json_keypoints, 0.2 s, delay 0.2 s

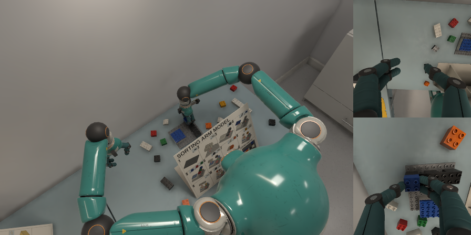R 533 -38 854, 0 0 -100, -100 7 0, 25, tips 0 -21 145, 12 21 146, -12 21 146. L 463 365 1062, 0 0 -100, -1 -100 0, 49, tips 0 34 145, 12 -32 146, -12 -32 146. Base. Camera 4 304 1932, 46 -24 -86, -59 -80 -9
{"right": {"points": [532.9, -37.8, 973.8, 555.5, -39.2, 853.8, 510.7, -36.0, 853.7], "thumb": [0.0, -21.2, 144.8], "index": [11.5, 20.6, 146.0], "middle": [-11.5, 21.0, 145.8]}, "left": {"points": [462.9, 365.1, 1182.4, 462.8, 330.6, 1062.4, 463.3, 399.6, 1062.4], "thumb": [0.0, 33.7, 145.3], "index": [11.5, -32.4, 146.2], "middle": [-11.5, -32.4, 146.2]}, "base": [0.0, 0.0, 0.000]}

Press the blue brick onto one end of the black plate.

{"right": {"points": [533.3, -38.3, 961.8, 548.3, -39.5, 841.8, 518.3, -37.3, 841.9], "thumb": [0.0, 5.8, 131.8], "index": [11.5, -0.9, 137.6], "middle": [-11.5, 1.0, 138.5]}, "left": {"points": [463.5, 365.0, 1182.5, 463.4, 330.3, 1062.5, 464.0, 399.9, 1062.5], "thumb": [0.0, 34.0, 145.3], "index": [11.5, -32.7, 146.3], "middle": [-11.5, -32.7, 146.3]}, "base": [0.0, 0.1, 0.000]}
